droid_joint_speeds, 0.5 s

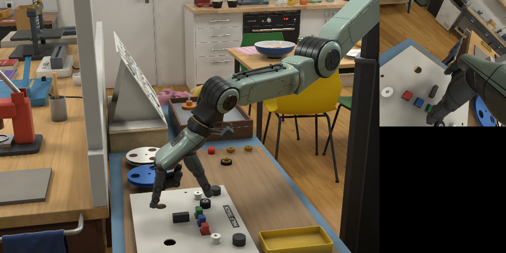R joints 26 54 36 -16 -62 31, 780 -374 92, -5 7 -100, 60 -80 -9, 81, tips 19 -13 147, 20 121 150, 7 52 89, -13 48 79. Torso joints 720. Base. Camera 1725 138 656, -84 -43 -34, -45 89 -2

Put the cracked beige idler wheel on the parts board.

[0.12, -0.41, 0.83, 0.05, -0.38, -0.16, 0.52, -0.001, 0.042, 0.003, 0.000, -0.035, 0.004, 0.000, 0.000, 0.000, 0.000, 0.000, 0.000, 0.000, 0.000, 0.000, 0.000]
